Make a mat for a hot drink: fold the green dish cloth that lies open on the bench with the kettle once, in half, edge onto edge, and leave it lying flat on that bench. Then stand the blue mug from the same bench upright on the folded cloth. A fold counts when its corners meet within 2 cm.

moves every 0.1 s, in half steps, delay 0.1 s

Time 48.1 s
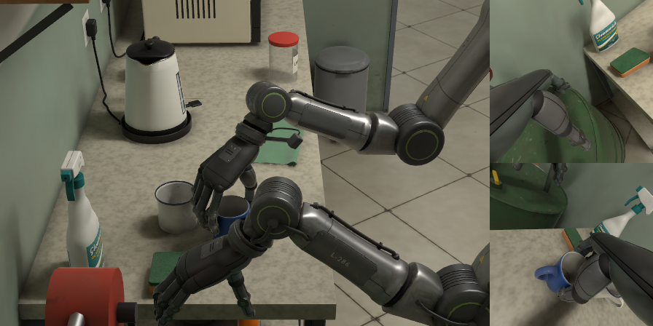C532 R484739584500600499422500437070t518511648i525599649m505598649r485591645l467594630e581711620 L476728505500600500600500498114t518513647i525376648m505376649r485375645l467377622e577711487

Rt502527496m500489498
hold
R503496501
Rt501529496i500482498m501488498
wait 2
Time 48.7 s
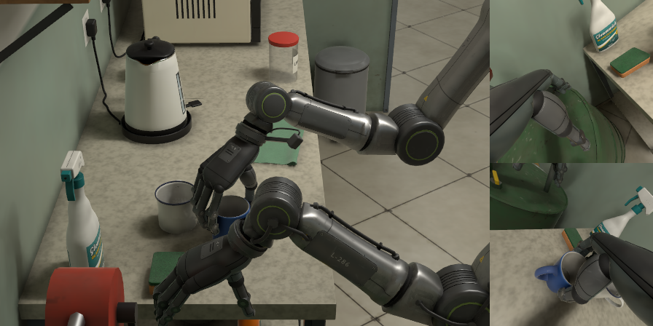C532 R484739584500600499422500437070t518511648i525599649m505598649r485591645l467594630e581712620 L476728505500600500600500498114t518513647i525376648m505376649r485375645l467377622e577711487

R503488501
R504478503
R506460511
R507448523
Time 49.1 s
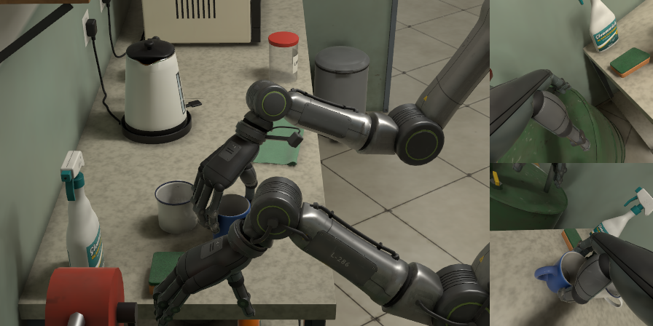C532 R484737584500600499422500437070t518511648i526599649m505598649r485591645l467594630e581711620 L476728505500600500600500498114t518513647i525376648m505376649r485375645l467377622e577711487

R514442553
R522448581
R528462611
R535480628
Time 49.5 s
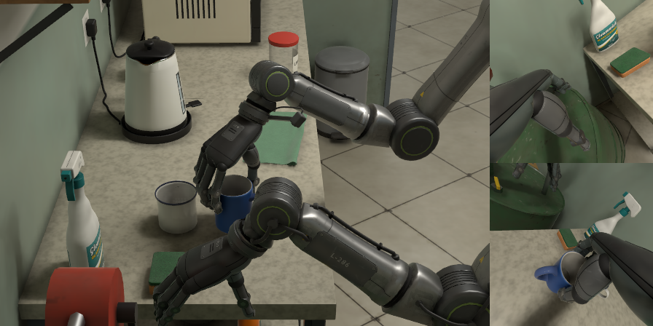C532 R486729592500600499422499437070t518511648i526599649m505598649r485591645l467594630e579711625 L476728505500600500600500498114t518513647i525376648m505376649r485375645l467377622e577711487

R536490639
R538494643
R538496643
R538496643
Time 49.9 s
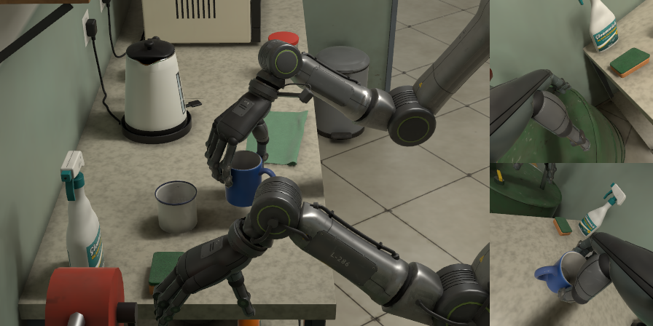C532 R491728613499600499422499437070t518511648i526599649m505598649r485591645l467594630e582713643 L476728505500600500600500498114t518513647i525376648m505376649r485375645l467377622e577711487

R539498644
R538496647
R540496646
R539496644
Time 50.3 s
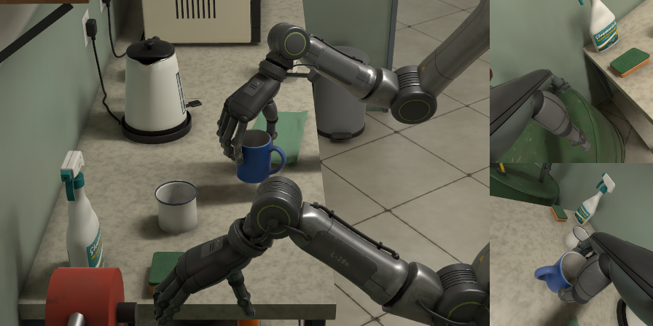C532 R497728636499600499422499437070t518511648i526599649m505598649r485591645l467594630e588712666 L476728505500600500600500498114t518513647i525376648m505376649r485375645l467377622e577711487

R538496643502500499500
R537496641
R536496639
R539496640
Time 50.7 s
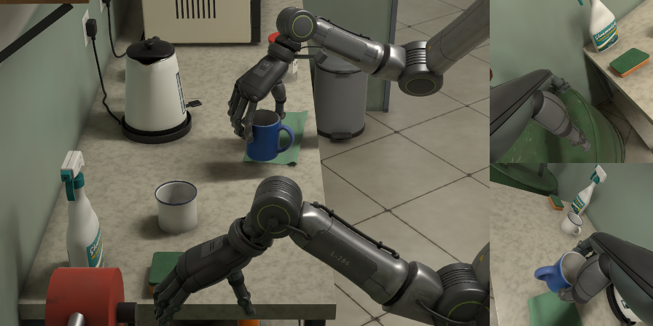C532 R502728658500600500422500437070t518511648i526599649m505598649r485591645l467594630e596706687 L476728505500600500600500498114t518513647i525376648m505376649r485375645l467377622e577711487

R539496640
R538500638t502530496i499482498
R534510622
R528522602
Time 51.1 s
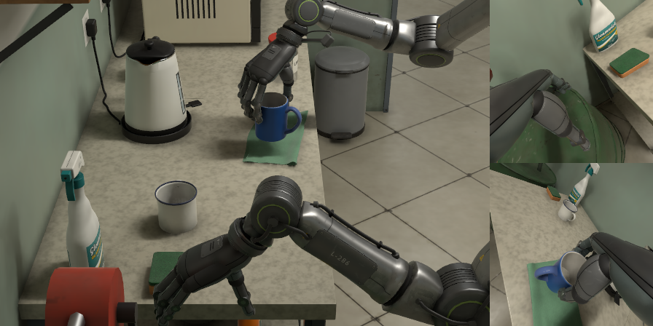C532 R508728680500600500422500437070t518511648i525599649m505598649r485591645l467594630e606697705 L476728505500600500600500498114t518513647i525376648m505376649r485375645l467377622e577711487

R521528570
R514528545
R507516523
hold
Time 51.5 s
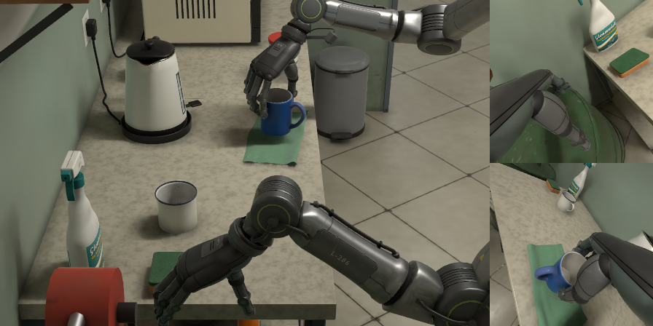C532 R511733692500600500422500437070t518511648i525599649m505598649r485591645l467594630e611693712 L476728505500600500600500498114t518513647i525376648m505376649r485375645l467377622e577711487

R504500503
hold
hold
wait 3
R502494495
